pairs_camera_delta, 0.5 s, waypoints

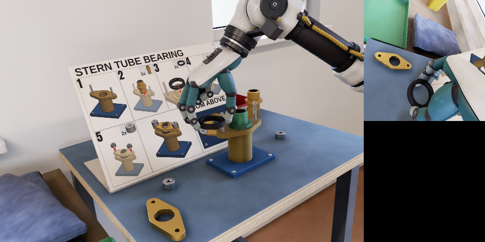R 57 -3 634, 9 93 35, -98 15 -15, 49, tips 15 14 124, 24 78 125, 7 78 125, -10 42 56, -22 41 51. Base. Camera 383, -9 -93 -34

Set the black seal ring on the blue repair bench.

position x=-6 y=+87 z=-8 rotation rx=-1.3 ry=-11.5 rz=-3.9 grip=-14 thumb thumb_x=+1 thumb_y=+18 thumb_z=-2 index index_x=-1 index_y=-9 index_z=-1 middle middle_x=+0 middle_y=-9 middle_z=-2 ring ring_x=+0 ring_y=+0 ring_z=+0 little little_x=+0 little_y=+0 little_z=+0 | base forward=+0 left=+0 turn_left=+0.0
